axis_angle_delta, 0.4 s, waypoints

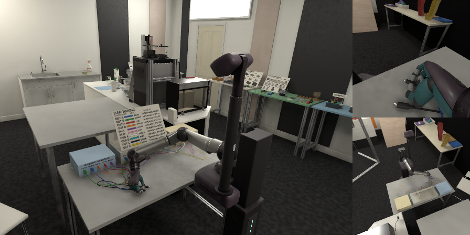R 363 370 10, -37 -29 -88, -61 79 0, 0, tips 18 35 106, 19 56 107, 6 43 65, -10 41 58, -21 40 53. Base. Camera -609 924 901, 73 -59 -34, -62 -79 4

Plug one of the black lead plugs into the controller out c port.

position: -0.1 0.1 1.5; rotation: 0.08 0.02 -1.00 0.9; thumb: 0.0 0.6 -0.3; index: 0.1 -0.6 -0.3; middle: 0.0 0.0 -0.1; ring: 0.0 0.0 -0.2; little: 0.0 0.1 -0.1
base: 0.0 0.0 0.0
